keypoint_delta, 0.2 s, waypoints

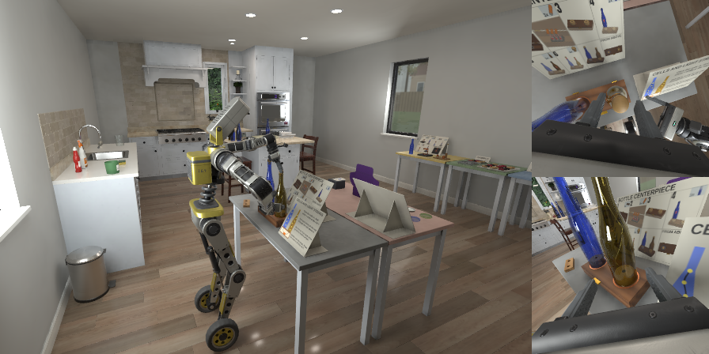R 60 613 1578, 28 29 91, 96 0 -30, 85. L 96 415 1691, 37 93 -3, -9 0 -100, 50. Base. Camera 777, 0 26 96, 100 0 0

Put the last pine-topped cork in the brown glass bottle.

R500499500500502500500501500 L499493500500500499500500499 B500500500
